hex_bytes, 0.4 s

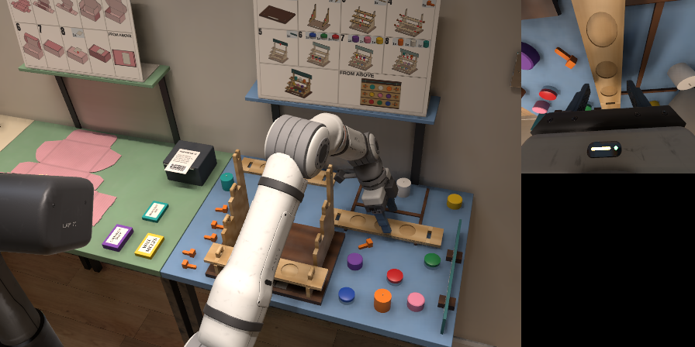R 220 1040 976, 32 94 -12, 36 0 93, 68. Base. Camera 1090, -7 66 75, 99 11 0

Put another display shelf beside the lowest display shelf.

83E7FC894800800800626800800800
